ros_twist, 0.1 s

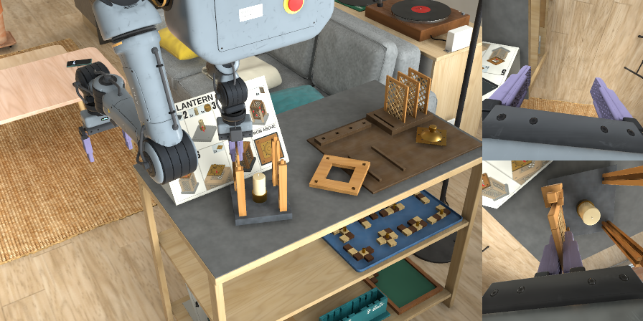R 211 -58 1019, 0 0 -100, -38 -93 0, 10. L 275 280 1131, 0 0 -100, 0 100 0, 94. Base. Camera -991 533 1966, 72 -36 -59, -48 -87 -5

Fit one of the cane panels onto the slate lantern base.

right_twist: {linear: {x: 0.003, y: 0.000, z: -0.029}, angular: {x: 0.00, y: 0.00, z: 0.00}}
right_gripper: {position: 0.007}
left_twist: {linear: {x: 0.000, y: 0.000, z: 0.000}, angular: {x: 0.00, y: 0.00, z: 0.00}}
left_gripper: {position: 0.094}
cmd_vel: {linear: {x: 0.000, y: 0.000}, angular: {z: 0.00}}
